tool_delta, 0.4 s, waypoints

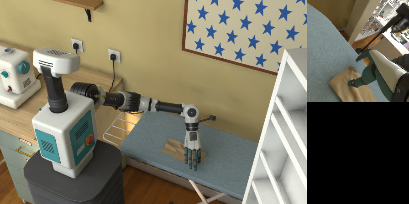R 223 1416 1241, 10 99 0, -3 1 -100, 96, tips 18 1 124, 24 85 127, 4 147 108, -17 140 103, -36 120 88. Camera 1490, 0 65 76, 100 -1 0

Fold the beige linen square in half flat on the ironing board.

R499500503t496492499i499480499m500499501r500500500l500500500
